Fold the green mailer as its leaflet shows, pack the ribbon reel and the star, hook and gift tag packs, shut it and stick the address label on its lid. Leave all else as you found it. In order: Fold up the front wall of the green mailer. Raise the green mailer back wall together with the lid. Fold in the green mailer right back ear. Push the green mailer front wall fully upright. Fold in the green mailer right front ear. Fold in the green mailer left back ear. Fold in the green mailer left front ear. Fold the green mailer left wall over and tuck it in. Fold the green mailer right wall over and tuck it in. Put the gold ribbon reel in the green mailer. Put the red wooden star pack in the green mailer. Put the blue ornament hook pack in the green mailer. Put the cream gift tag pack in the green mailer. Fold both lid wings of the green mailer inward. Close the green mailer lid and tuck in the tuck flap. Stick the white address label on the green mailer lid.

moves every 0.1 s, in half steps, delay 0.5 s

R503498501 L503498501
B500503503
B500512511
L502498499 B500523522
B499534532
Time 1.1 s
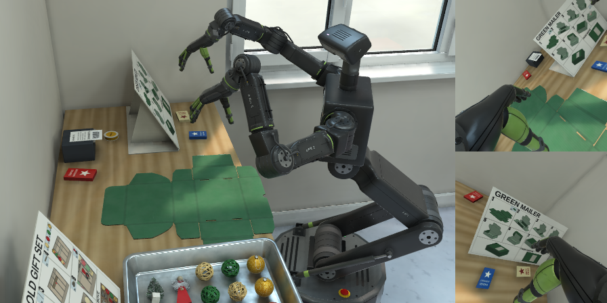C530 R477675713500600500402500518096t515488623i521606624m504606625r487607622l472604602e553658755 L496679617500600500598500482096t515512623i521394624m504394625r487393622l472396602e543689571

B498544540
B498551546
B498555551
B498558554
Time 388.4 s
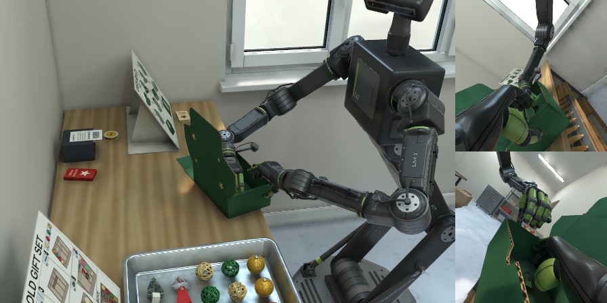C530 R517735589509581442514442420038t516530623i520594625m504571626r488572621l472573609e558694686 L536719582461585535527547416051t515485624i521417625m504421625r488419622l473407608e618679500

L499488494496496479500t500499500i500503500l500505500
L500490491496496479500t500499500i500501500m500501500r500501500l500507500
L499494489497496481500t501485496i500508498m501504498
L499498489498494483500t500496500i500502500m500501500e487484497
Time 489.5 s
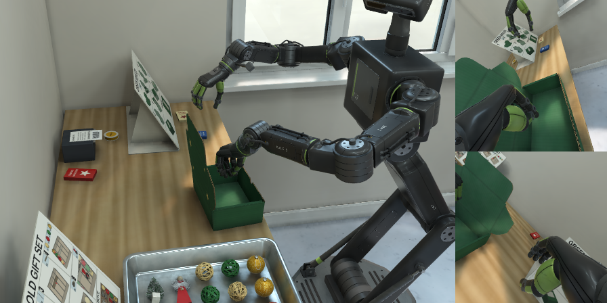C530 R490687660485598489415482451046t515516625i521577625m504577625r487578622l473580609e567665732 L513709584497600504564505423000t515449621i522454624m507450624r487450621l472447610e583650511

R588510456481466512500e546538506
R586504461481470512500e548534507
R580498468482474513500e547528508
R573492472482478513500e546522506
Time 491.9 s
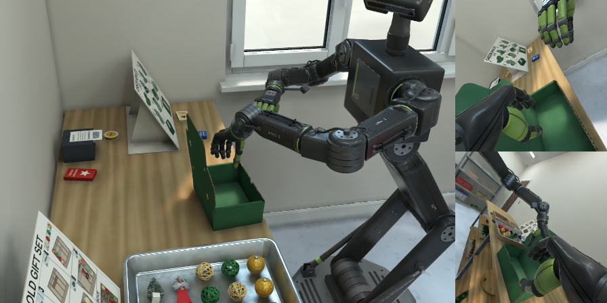C530 R541694632482582446474443422046t515516625i521577625m504577625r487578622l473580609e596686737 L511699588494600499545502411047t515482626i522419627m505420627r486414623l470413610e578646515

L497478517498532510500l500501501
L497482513500526509500l500500501
L498488510500518504500l500499500
L500494504499508503500
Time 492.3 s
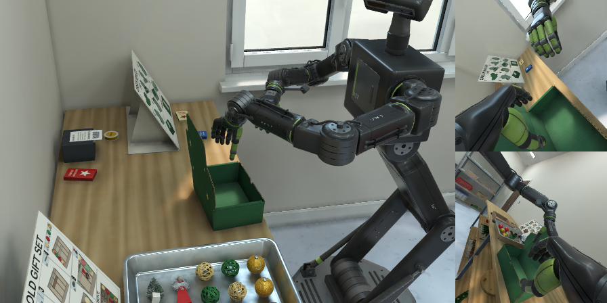C530 R541694632482582446474443422046t515516625i521577625m504577625r487578622l473580609e596686737 L509691593487599498518501402078t515500624i521407625m504406625r488406622l472406607e574644520

hold
hold
hold
L503498496
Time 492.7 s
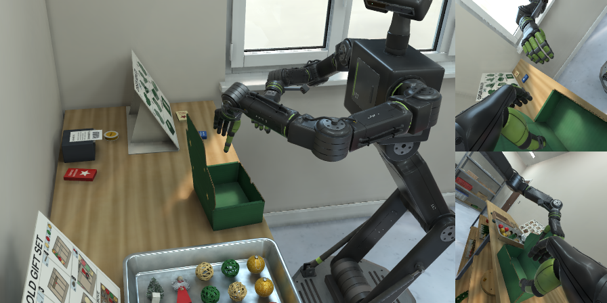C530 R541694632482582446474443422046t515516625i521577625m504577625r487578622l473580609e596686737 L507687597480598501497500400079t515500624i521407625m504406625r488406622l473407608e571644525

B500500499
L503498496
L504498494 B500500498
L504498491 B500500497
L504498491500498500500 B500500495
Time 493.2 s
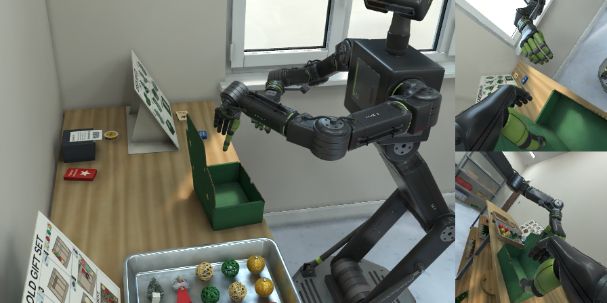C530 R541694632482582446474443422046t515516625i521577625m504577625r487578622l473580609e596686737 L507686597479598501495500400079t515500624i521407625m504406625r488406622l473405607e571644526

L504498491 B500500495
L504498489500498500500 B500500495
L504498487500498500500 B500500494
L506498486500496500500 B500500493
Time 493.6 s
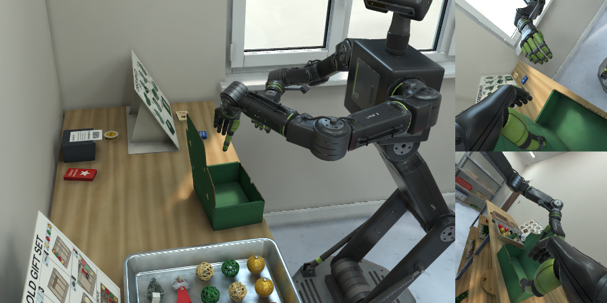C530 R541694632482582446473443422046t515516625i521577625m504577625r487578622l473580609e597686737 L507686597479598501495500400079t515500624i521407625m504406625r488406622l473405607e571644526

L506498486 B500500492
L505498484500496500500 B500500491
L506498481 B500500490
L506498481501496502500 B500500490
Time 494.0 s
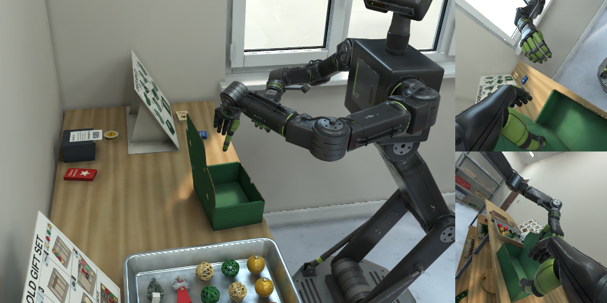C530 R541694634481582446472443423046t515516625i521577625m504577625r487578622l473580609e598686738 L507686597480598501495500400079t515500624i521407625m504406625r488406622l473405607e570644525

L505498479501496502500e510494484 B500500490
L507496479500496500500 B500500489
L509496478500496500500 B500500487
L508496476500494500500 B500500487
